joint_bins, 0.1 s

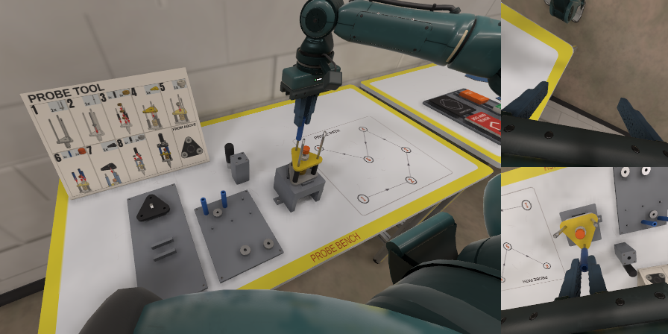R joints 104 63 -99 98 97 -93 35, 463 -344 1046, 0 0 -100, 1 100 0, 12. L joints 92 96 -98 136 -95 86 -123, 278 360 967, 0 -1 -100, -29 96 -1, 110. Torso joints 428. Base. Head -26 46. Camera 102 -35 1357, 63 -30 -72, -43 -90 0

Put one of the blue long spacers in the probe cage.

127 128 128 128 127 129 128 0 128 128 128 128 128 128 128 255 128 128 128 128 128 128
